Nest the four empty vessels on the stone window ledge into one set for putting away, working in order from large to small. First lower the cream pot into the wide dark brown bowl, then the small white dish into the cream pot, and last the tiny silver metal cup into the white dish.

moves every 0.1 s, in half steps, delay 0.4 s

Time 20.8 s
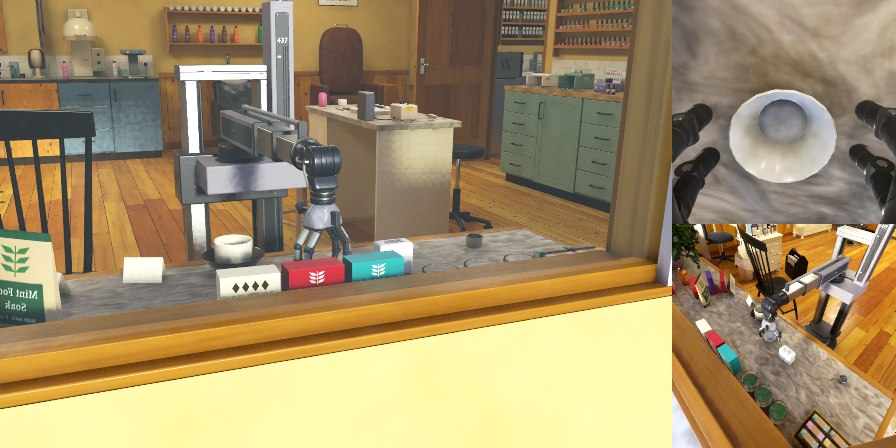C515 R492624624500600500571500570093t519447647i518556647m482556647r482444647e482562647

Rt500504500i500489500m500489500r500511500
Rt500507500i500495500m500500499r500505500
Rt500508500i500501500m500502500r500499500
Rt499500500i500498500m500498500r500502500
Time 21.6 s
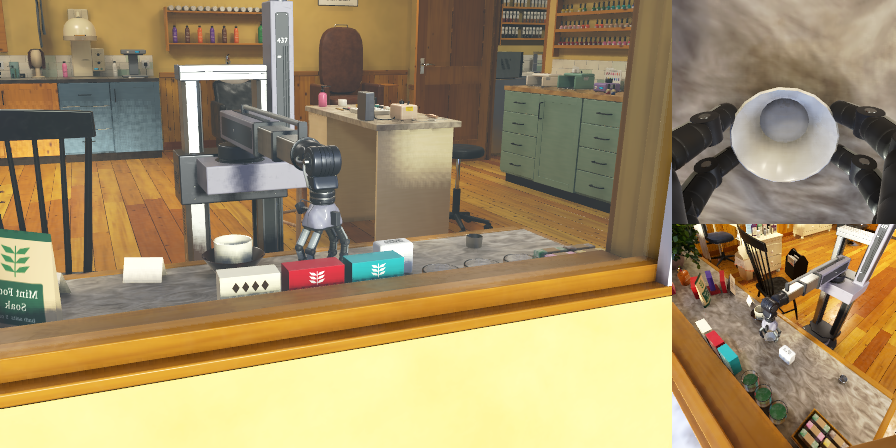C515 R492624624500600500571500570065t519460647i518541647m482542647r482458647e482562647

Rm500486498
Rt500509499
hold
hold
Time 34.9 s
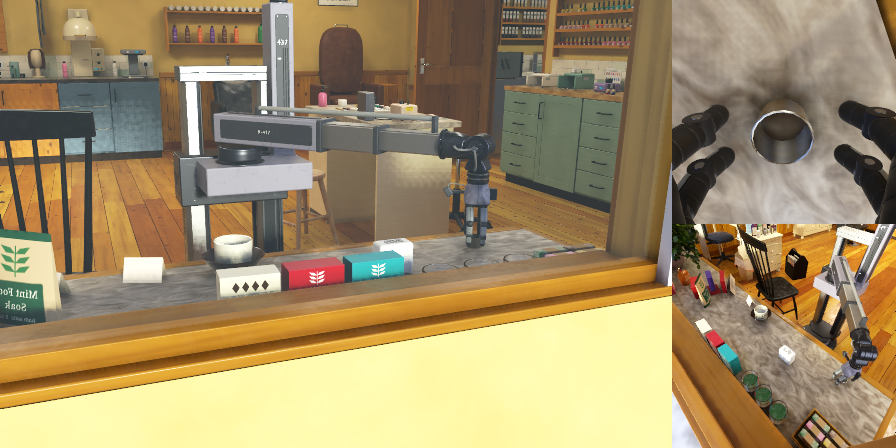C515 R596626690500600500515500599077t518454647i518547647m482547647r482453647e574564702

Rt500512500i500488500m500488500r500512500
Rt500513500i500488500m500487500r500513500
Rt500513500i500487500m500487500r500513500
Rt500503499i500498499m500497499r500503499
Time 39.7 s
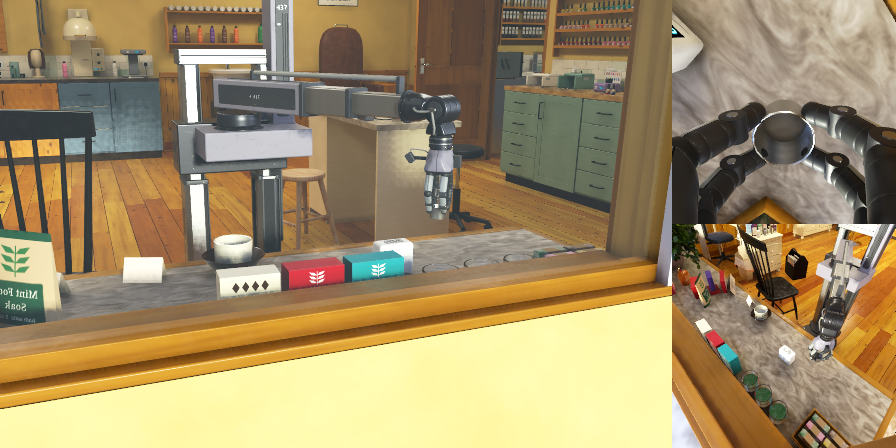C515 R559598657501600500538500592024t519480646i518520646m482520646r482479646e538537673

R370500445500522502500i502490497m502489496r502510497
R368500451498522500500i502490497m502489497r502510497
R366500457498522500500i502490497m502489497r502510497
R365500465500522502500i502490497m502489497r502510497
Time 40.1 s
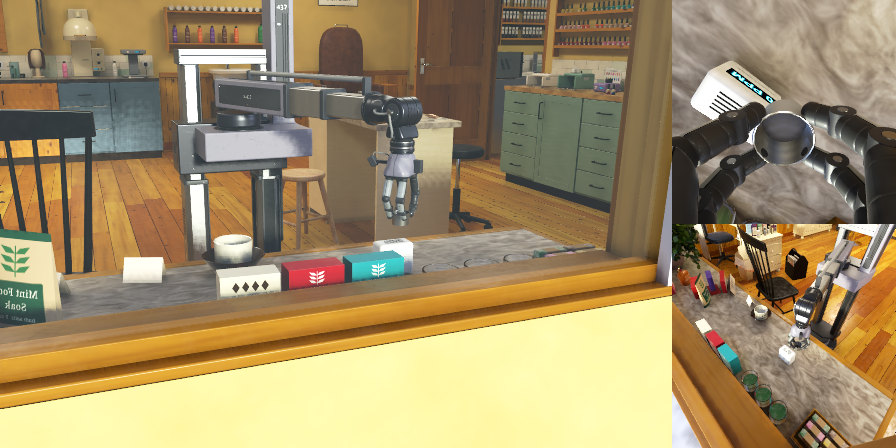C515 R532598642500600500552499585024t519480646i518520646m482521646r482479646e514537661

R367500471500520502500i502490497m502489496r502510497
R371500477500520502500i503490497m503489496r503510497
R381500483500520502500i503490497m503489496r503510497
R386500488500518502500i503490497m503489497r503510497
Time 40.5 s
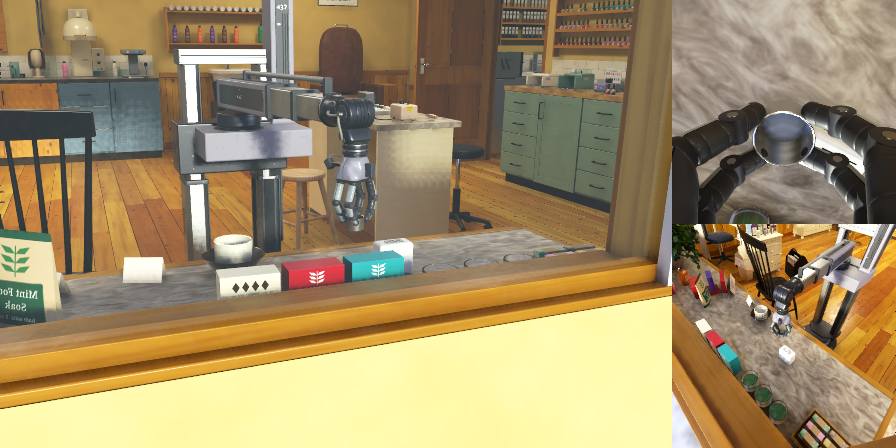C515 R503598632501600500566499575024t519480646i518520646m482521646r482479646e489537653

R392500492498518502500i503490497m503489497r503510497
R398500496498518500500i503490497m503489497r503510497
R408500500500516500500i503490497m503489496r503510497
R416500503500512502500i503490497m503489496r503510497
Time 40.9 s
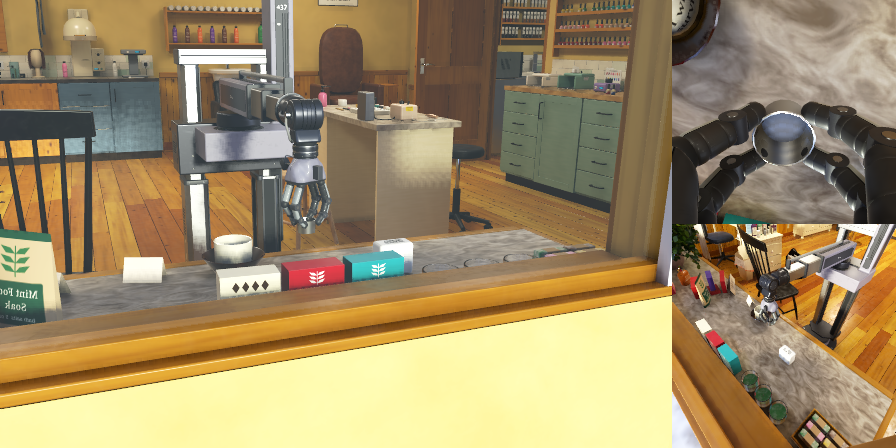C515 R476598627500600500577500564024t519480646i518520646m482521646r482479646e465537650

R428500505500510502500i503490497m503489496r503510497
R440500506500510500500i503490497m503489497r503510497
R452500504500510500500i503490497m503489497r503510497
R462500503500508502500i503490497m503489497r503510497
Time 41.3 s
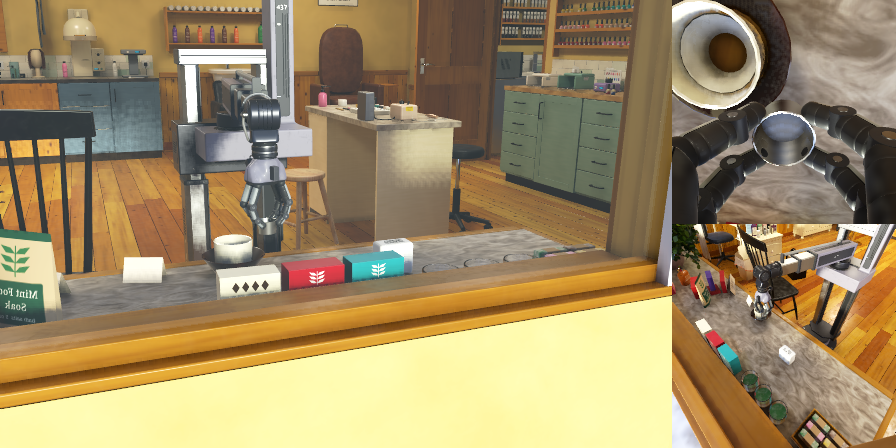C515 R454598626501600500584500554024t519480646i518520646m482521646r482479646e447537651

R472500503i503490497m503489496r503510497
R482500503500502502500i503490497m503489496r503510497
R492500502500502500500i503490497m503489496r503510497
Ri503490497m503489497r503510497
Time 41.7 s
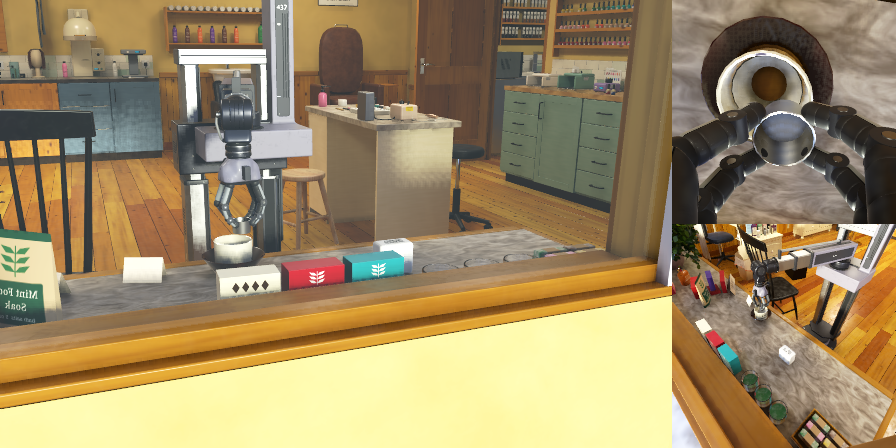C515 R442598627500600500588500548024t519480646i518520646m482521646r482479646e438537652

Ri503490497m503489497r503510497
Ri503490497m503489497r503510497
Ri503490497m503489496r503510497
R502508500i504490497m504489496r504510497e500508498
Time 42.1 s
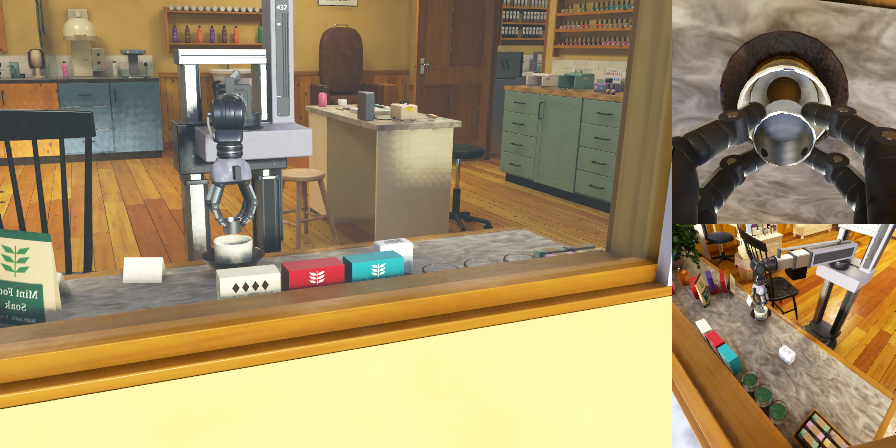C515 R438598627500600500589500546024t519480646i518520646m482521646r482479646e436537652

R502522500i504490497m504489496r504510497e500522498
R500538500i504490497m504489496r504510497e500536498
R500546500i504490497m504489497r504510497e500544498
R500544500i504490497m504489497r504510497e500544498
R500530500i504490497m504489497r504510497e500530498
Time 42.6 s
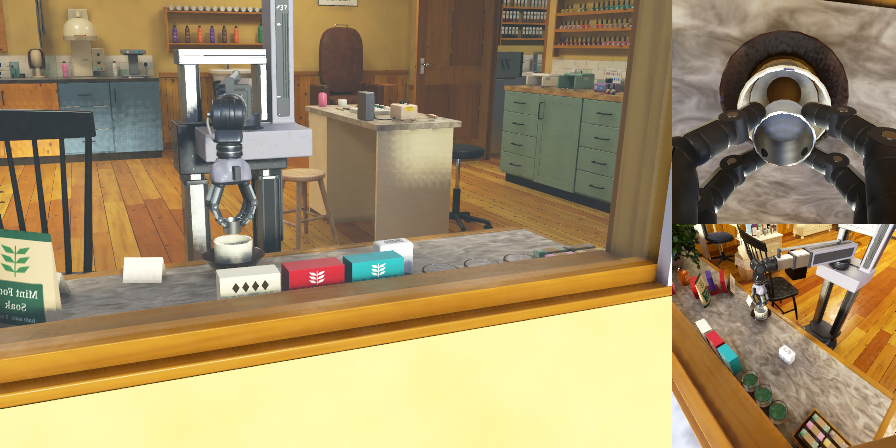C515 R439599627500600500589500546024t519480646i518520646m482521646r482479646e436539652

Ri504490497m504489496r504510497
Ri504490497m504489496r504510497
Ri504490497m504489496r504510497
R500500500i504490497m504489496r504510497
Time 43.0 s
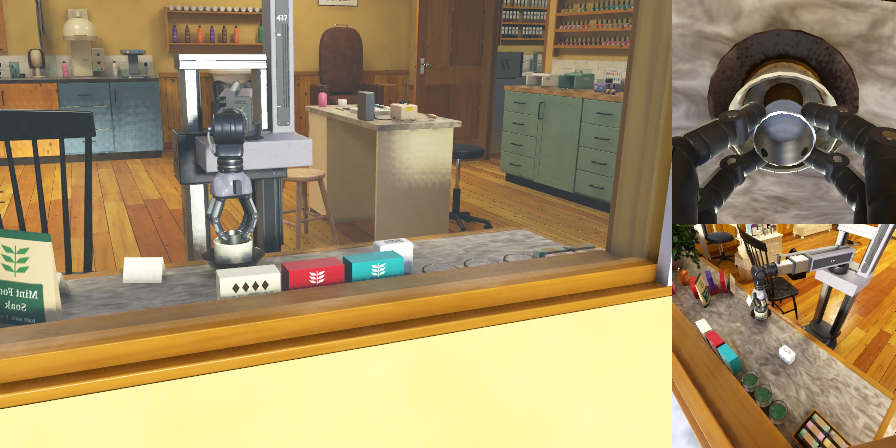C515 R439608627500600500589500546024t519480646i518520646m482521646r482479646e436547652

Ri504490497m504489497r504510497
Rt499506498i503493498m503492498r503507498
Rt500502499i501498499m501498499r501502499
Rt500499500i500501500m500501500r500499500
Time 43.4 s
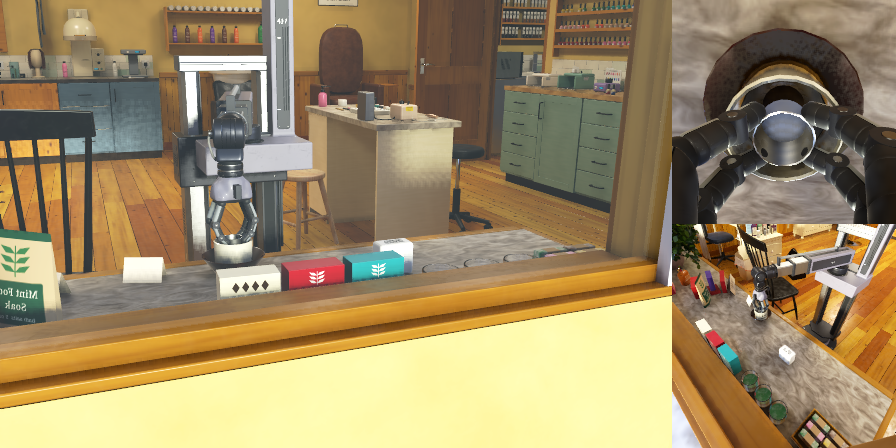C515 R438609627500600500589500546024t519480646i518520646m482521646r482479646e436547652

Rt500498500i500501500m500501500r500499500
Rt500498500i500502500m500502500r500498500
Rt500498500i500502500m500502500r500498500
Rt500496500i500504500m500504500r500496500
Rt500497500i500503500r500497500
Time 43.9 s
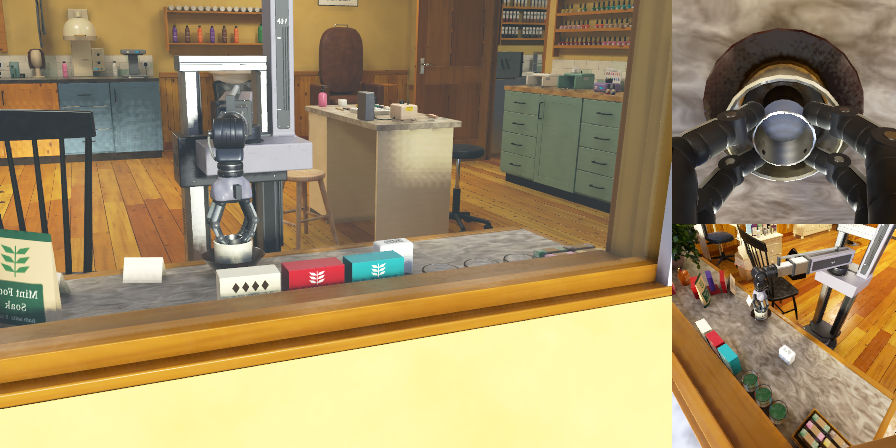C515 R438609627500600500589500546028t519478646i518522646m482522646r482478646e436547652

Rm500502500
Rt499499500
hold
hold
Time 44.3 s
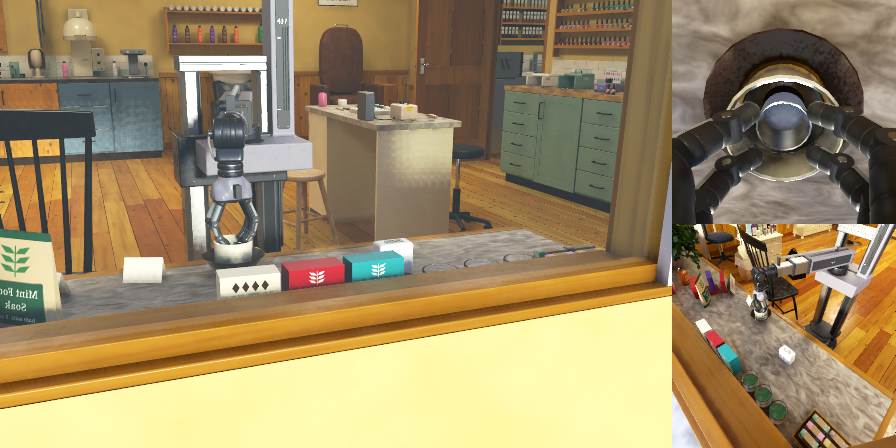C515 R438609627500600500589500546035t519475646i518525646m482526646r482474646e436547652

R500500500
R500492500e500492498
R500476500e500476498
R500460500e500462498
R500448500e500456498
R500444500i500501500e500456498
R500442500m500501500e500456498
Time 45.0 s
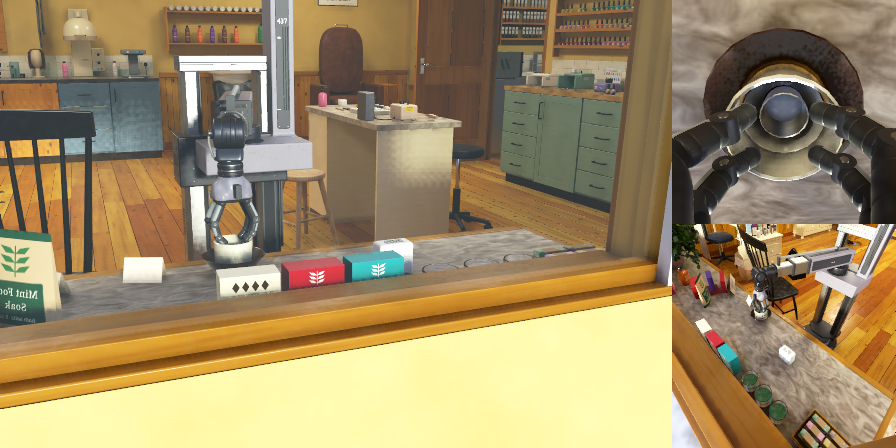C515 R438608627500600500589500546037t518474646i518526646m482526646r482473646e436545652

R500444500t500499500e500456498
R500442500e500456498
R500444500e500456498
R500446500e500456498
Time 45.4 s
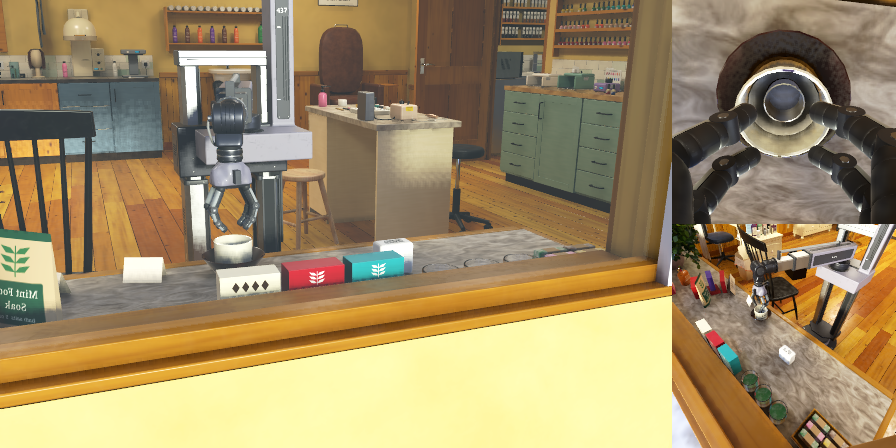C515 R438598627500600500589500546037t518474646i518526646m482526646r482473646e436535652

R500456500e500456498
R500472500e500472498
R500492500
hold
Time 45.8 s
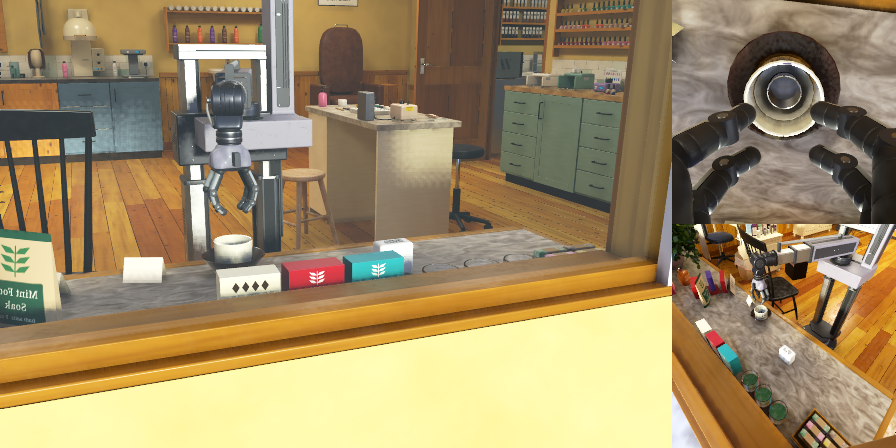C515 R438588627500600500589500546038t518473646i518527646m482527646r482473646e436525652

hold
hold
Rt500496500i500504500m500504500r500496500
Rt500491500i500510500m500509500r500490500
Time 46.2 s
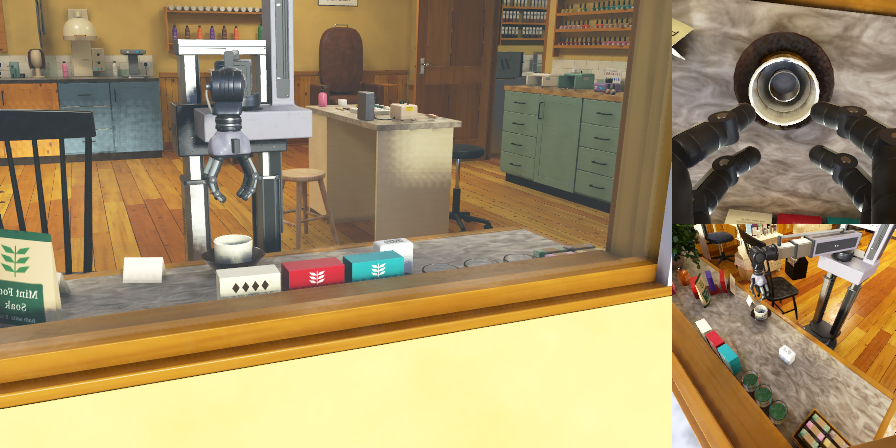C515 R438583627500600500589500546038t518473646i518527646m482527646r482473646e436522652

Rt500486500i500514500m500514500r500485500
Rt500484500i500517500m500517500r500483500
Rt500488500m500513500r500487500
hold
Ri500503500
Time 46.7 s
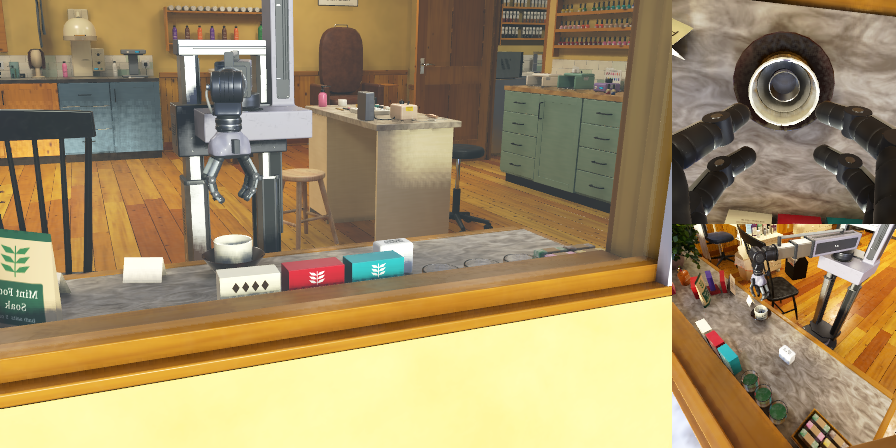C515 R438583627500600500589500546055t518464647i518535646m482535647r482465646e436522652

hold
hold
hold
hold
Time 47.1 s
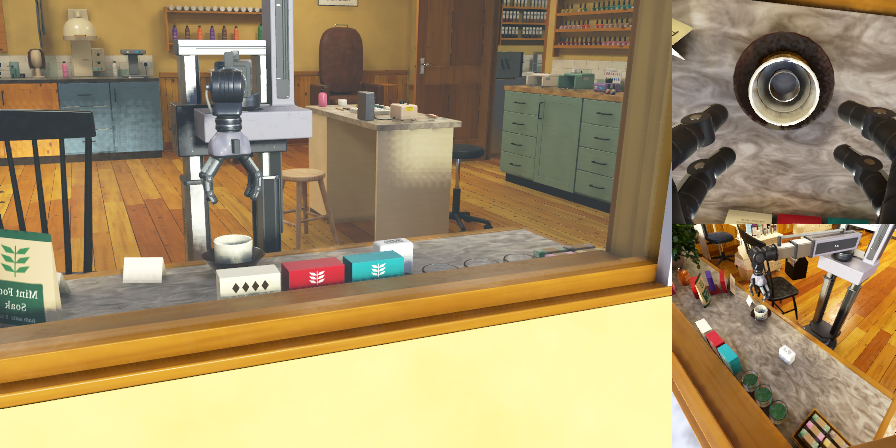C515 R438583627500600500589500546079t518452647i518547646m482547647r482453646e436522652

hold
hold
hold
hold
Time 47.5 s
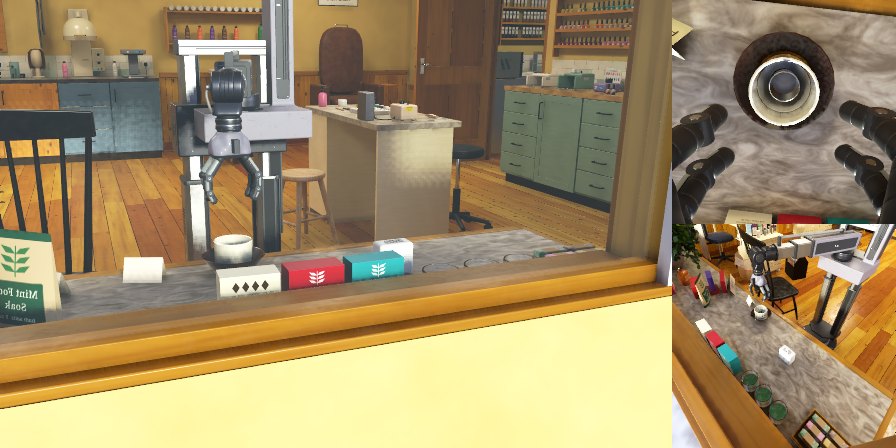C515 R438583627500600500589500546079t518452647i518547646m482547647r482452646e436522652

hold
hold
hold
hold
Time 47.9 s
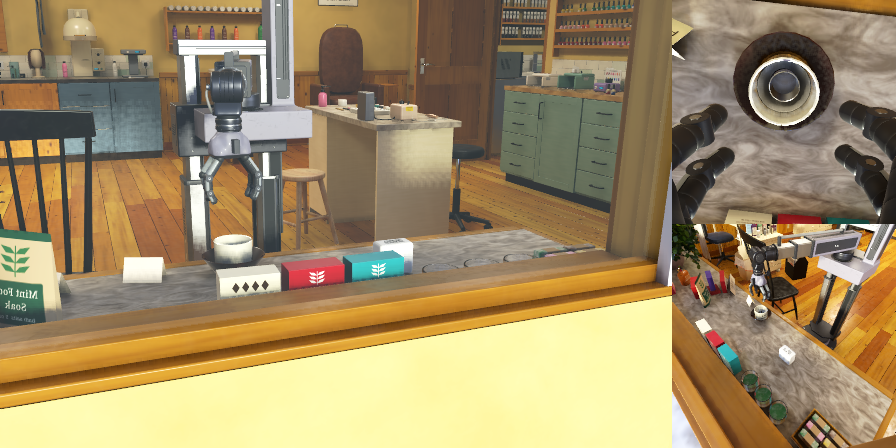C515 R438583627500600500589500546079t518452647i518547646m482547647r482452646e436522652

done
